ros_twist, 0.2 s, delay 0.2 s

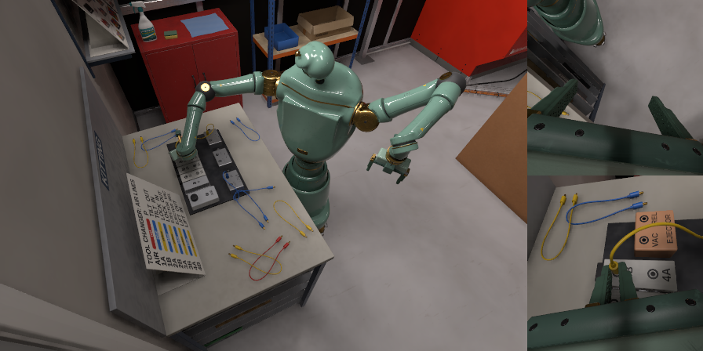R 500 -536 926, -25 -68 -69, -93 35 -1, 12. L 284 392 1118, -14 -3 -99, 1 100 -3, 110. Base. Camera 1112 326 2020, -52 -30 -80, -51 86 0

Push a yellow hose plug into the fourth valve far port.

right_twist: {linear: {x: -0.003, y: -0.002, z: -0.042}, angular: {x: 0.00, y: 0.00, z: 0.00}}
right_gripper: {position: 0.000}
left_twist: {linear: {x: 0.000, y: 0.000, z: 0.000}, angular: {x: 0.00, y: 0.00, z: 0.00}}
left_gripper: {position: 0.110}
cmd_vel: {linear: {x: 0.000, y: 0.000}, angular: {z: 0.00}}
